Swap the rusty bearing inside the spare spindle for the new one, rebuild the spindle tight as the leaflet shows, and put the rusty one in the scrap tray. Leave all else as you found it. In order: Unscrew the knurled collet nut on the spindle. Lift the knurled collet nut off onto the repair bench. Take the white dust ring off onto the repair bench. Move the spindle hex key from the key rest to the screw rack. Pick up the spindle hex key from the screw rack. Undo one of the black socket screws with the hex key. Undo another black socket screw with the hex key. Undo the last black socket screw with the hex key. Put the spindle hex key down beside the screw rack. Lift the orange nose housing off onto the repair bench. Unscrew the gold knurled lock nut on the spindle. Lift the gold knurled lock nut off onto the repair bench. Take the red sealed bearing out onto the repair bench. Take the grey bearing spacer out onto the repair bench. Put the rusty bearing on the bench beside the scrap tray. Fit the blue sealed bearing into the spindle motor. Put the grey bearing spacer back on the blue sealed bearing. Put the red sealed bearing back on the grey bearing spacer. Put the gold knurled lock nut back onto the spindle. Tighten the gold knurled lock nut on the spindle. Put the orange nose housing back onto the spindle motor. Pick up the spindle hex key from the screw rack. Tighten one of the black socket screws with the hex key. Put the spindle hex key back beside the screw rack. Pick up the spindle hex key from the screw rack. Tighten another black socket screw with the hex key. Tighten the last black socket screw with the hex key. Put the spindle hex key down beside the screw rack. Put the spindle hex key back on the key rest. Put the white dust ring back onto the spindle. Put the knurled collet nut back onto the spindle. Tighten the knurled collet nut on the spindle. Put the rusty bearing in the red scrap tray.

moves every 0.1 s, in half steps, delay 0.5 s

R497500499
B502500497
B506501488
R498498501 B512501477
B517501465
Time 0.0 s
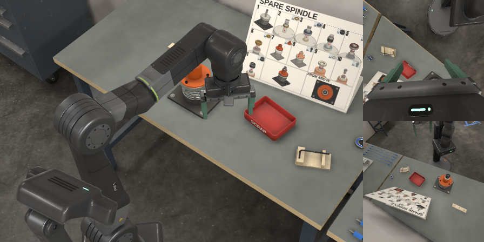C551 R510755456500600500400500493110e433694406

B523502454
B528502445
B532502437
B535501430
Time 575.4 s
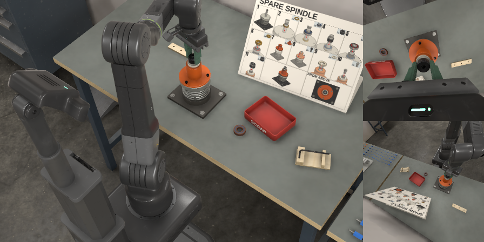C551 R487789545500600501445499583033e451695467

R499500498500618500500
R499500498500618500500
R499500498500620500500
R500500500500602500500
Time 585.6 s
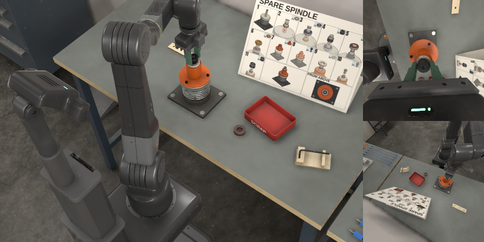C551 R486789545500600500565500576034e451695467

R499500498502546499500
R500498500502522499500
R499498498500506500500
hold
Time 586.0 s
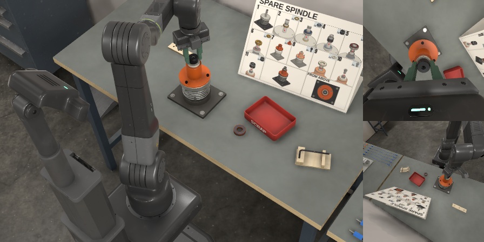C551 R486789545500600500596500529034e451695467

hold
hold
R499498498500500500514
R499498498500500500508
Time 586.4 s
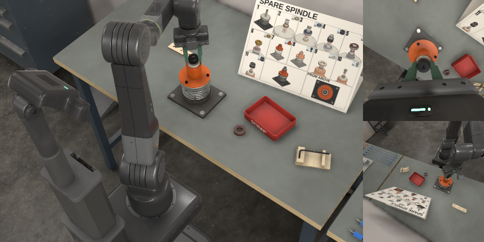C551 R486790545500600500600500503033e451695467

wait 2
R502500499500484500500
R502500499500444500500
R502500499500408500500
R499498498500394500500
R499498498500392500500
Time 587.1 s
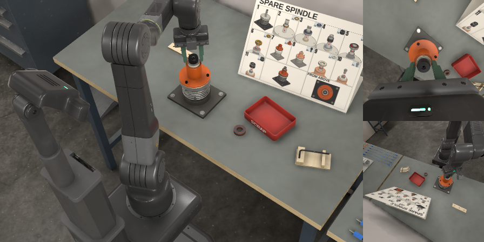C551 R486789545500600500600500503046e451695467

R499500498500392500500
R500500497500394500500
R500500497500394500500
R502498499500392500500
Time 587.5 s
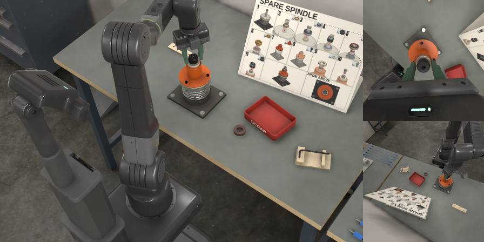C551 R487790545500600500595500530041e451695467

R500498500500392500500
R499500498500410500500
R499500498500450500500
hold
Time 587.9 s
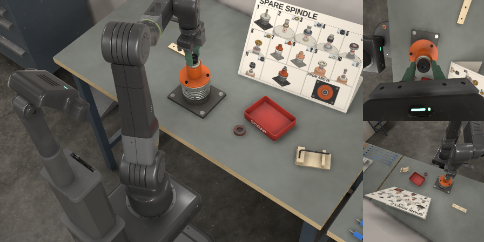C551 R486790545500600500545500589041e451695467

hold
R500500497500500500460
hold
hold
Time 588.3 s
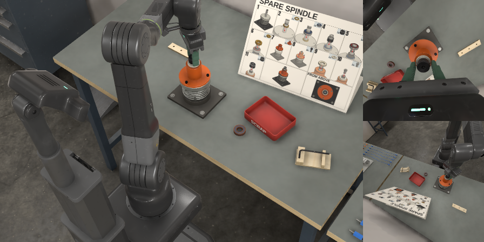C551 R486789545500600501468499595041e451695467

R500498500
hold
hold
R500498500500504500500
R500498500500530500500
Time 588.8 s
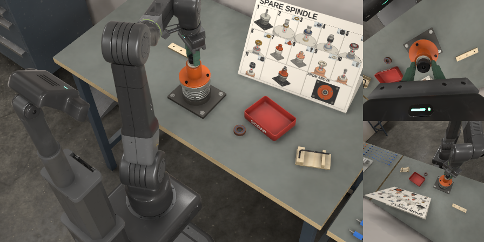C551 R486790545500600500456500590041e451695467

R500498500500566500500
R499498498500588500500
R499498498500592500500
R499500498500592500500
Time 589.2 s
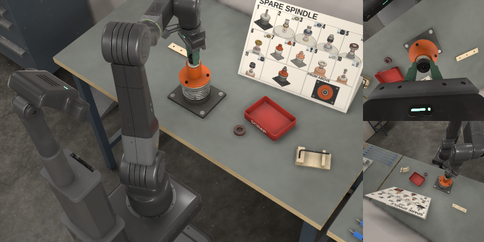C551 R486790545500600500456500590033e451695467

R502500499500592500500
R502500499500584500500
R500500500500576500500
R499500498500570500500
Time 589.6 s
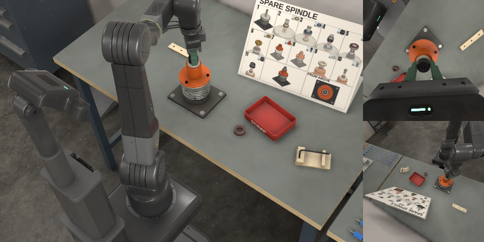C551 R487790545500600500485500599034e451695467

R499500498502570499500
R500500497500570500500
R500498497500570500500
R500498497500568500500
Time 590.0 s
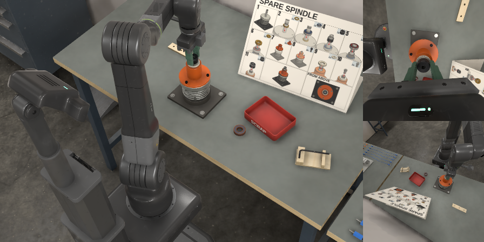C551 R486790545500600500549500587034e451695467

R500498497502568499500
R499500498502548499500
R499500498500522500500
hold
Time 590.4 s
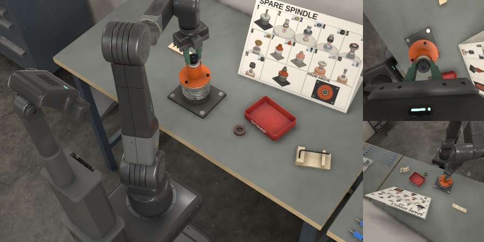C551 R486790545500600500588500547034e451695467

hold
R499500498500500500525
hold
hold
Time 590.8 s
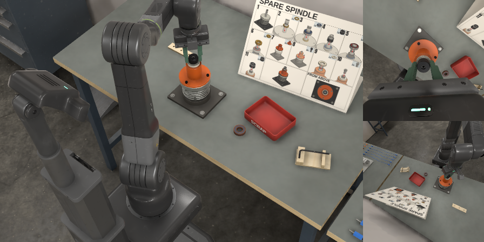C551 R486790545500600500600500505034e451695467

hold
R502498499
hold
R502488499
R500466497500498500500
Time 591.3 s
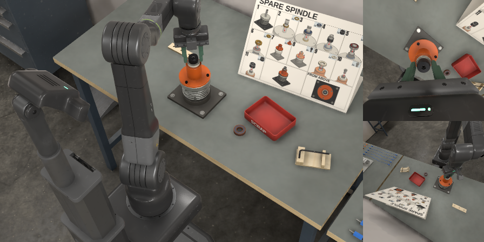C551 R486790545500600500600500503052e451695467

R504452492500492500500
R516460479500478500500
R533482462500458500500
R549512440500432500500
R560536428500412500500
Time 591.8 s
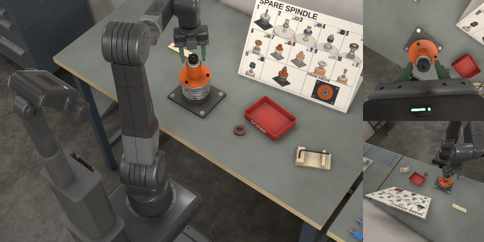C551 R487789545500600500600500503058e451695467

R560546428500402500500
R555550432500398500500
R551554436500396500500
R549556440499396498500
